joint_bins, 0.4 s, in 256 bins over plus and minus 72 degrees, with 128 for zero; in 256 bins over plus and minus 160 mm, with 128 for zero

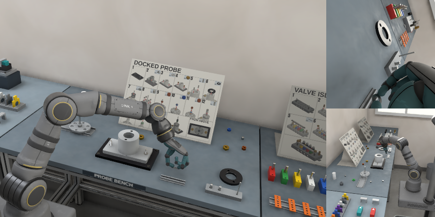R joints 14 27 -38 85 -24 56 46, 341 -404 887, -33 -1 -94, 5 -100 0, 4, tips 15 26 90, 15 50 91, 6 36 56. Torso joints 388. Base. Camera -497 -519 1592, 86 19 -48, 26 -96 9

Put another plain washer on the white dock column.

121 86 134 157 129 115 90 0 128 128 128 128 128 128 128 128 128 128 128 128 128
